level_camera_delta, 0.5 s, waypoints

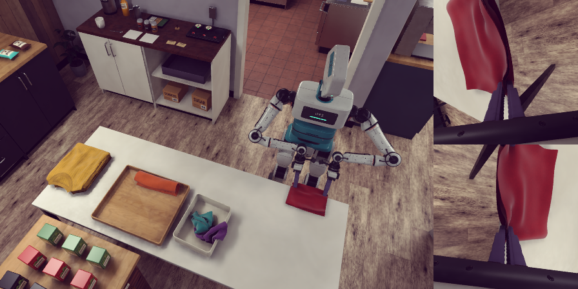R 512 1702 1059, -6 87 -48, -39 -47 -80, 5. L 693 1709 997, -22 81 -55, 30 59 75, 8. Base. Camera 1721, 0 77 64, 100 1 0

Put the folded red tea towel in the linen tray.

R500500500500500500495 L499495496500500500497 B500500500
